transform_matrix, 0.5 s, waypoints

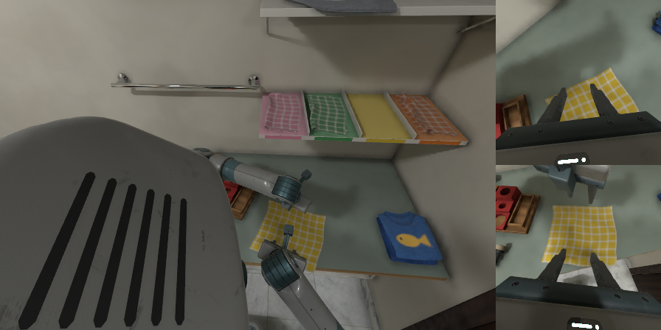R 406 126 80, 48 33 -81, 43 -90 -11, 61. L 577 225 81, 47 15 -87, 21 -98 -6, 59. Base. Camera 108 -82 834, 43 56 -71, 78 -63 -3
right matrix: 0.766 0.431 0.477 0.406 0.296 -0.895 0.332 0.126 0.570 -0.113 -0.814 0.080; gripper: 0.061
left matrix: 0.856 0.211 0.472 0.577 0.156 -0.976 0.153 0.225 0.493 -0.058 -0.868 0.081; gripper: 0.059
base: 0.000 0.000 0.000

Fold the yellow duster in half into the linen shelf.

right matrix: 0.724 0.473 0.502 0.413 0.381 -0.881 0.281 0.133 0.575 -0.012 -0.818 0.069; gripper: 0.066
left matrix: 0.812 0.451 0.371 0.578 0.406 -0.893 0.196 0.228 0.419 -0.009 -0.908 0.070; gripper: 0.062
